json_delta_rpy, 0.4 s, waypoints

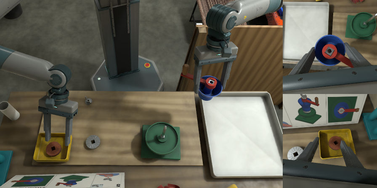R 584 -448 88, 53 -34 -78, -54 -84 0, 68. L 631 136 233, 35 -5 -93, -15 -99 0, 90. Base. Camera 953 -262 958, -45 19 -87, 34 94 2

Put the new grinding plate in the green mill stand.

{"right": {"position": {"x": 11.8, "y": 107.7, "z": -3.5}, "rotation": {"roll": 0.0, "pitch": 0.1, "yaw": 0.6}}, "left": {"position": {"x": 0.0, "y": 0.7, "z": 1.7}, "rotation": {"roll": -0.2, "pitch": 0.0, "yaw": 0.0}, "grip": 0.62}, "base": {"forward": 0.0, "left": 0.1, "turn_left": 0.0}}
